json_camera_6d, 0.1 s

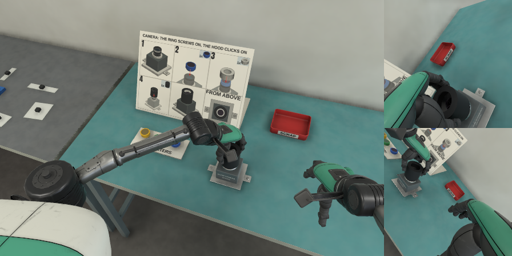R 284 157 669, 6 64 76, 1 -77 64, 96, tips 15 -12 123, 21 106 124, 4 106 125, -13 107 122, -28 104 102. L 113 80 877, 6 64 77, -77 52 -37, 50, tips 15 -14 124, 24 -79 125, 6 -78 125, -10 -43 56, -22 -42 51. Camera 1636, -6 -64 -77
{"right": {"position": [0.284, 0.157, 0.669], "rotation": [-0.998, 0.033, 0.053, 0.009, -0.767, 0.642], "gripper": 0.096, "thumb": [0.015, -0.012, 0.123], "index": [0.021, 0.106, 0.124], "middle": [0.004, 0.106, 0.125], "ring": [-0.013, 0.107, 0.122], "little": [-0.028, 0.104, 0.102]}, "left": {"position": [0.113, 0.080, 0.877], "rotation": [0.635, 0.567, -0.525, -0.770, 0.519, -0.371], "gripper": 0.050, "thumb": [0.015, -0.014, 0.124], "index": [0.024, -0.079, 0.125], "middle": [0.006, -0.078, 0.125], "ring": [-0.010, -0.043, 0.056], "little": [-0.022, -0.042, 0.051]}}

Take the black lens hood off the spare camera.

{"right": {"position": [0.284, 0.157, 0.669], "rotation": [-0.998, 0.034, 0.053, 0.008, -0.767, 0.642], "gripper": 0.096, "thumb": [0.015, -0.012, 0.123], "index": [0.021, 0.106, 0.124], "middle": [0.004, 0.106, 0.125], "ring": [-0.013, 0.107, 0.122], "little": [-0.028, 0.104, 0.102]}, "left": {"position": [0.112, 0.073, 0.868], "rotation": [0.635, 0.567, -0.525, -0.770, 0.519, -0.371], "gripper": 0.035, "thumb": [0.019, -0.055, 0.111], "index": [0.022, -0.056, 0.120], "middle": [0.006, -0.057, 0.118], "ring": [-0.010, -0.043, 0.056], "little": [-0.022, -0.042, 0.051]}}
